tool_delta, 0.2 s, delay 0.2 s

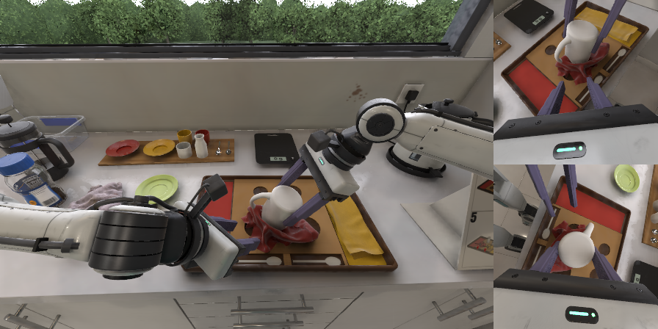R 90 368 299, -47 88 5, -19 -16 97, 76. L -10 385 232, 43 77 48, 75 0 -66, 56. Base. Head -3 39. Camera 462, 0 63 78, 100 0 0

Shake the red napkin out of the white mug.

R496504510501490523491 L500500500 B500500500
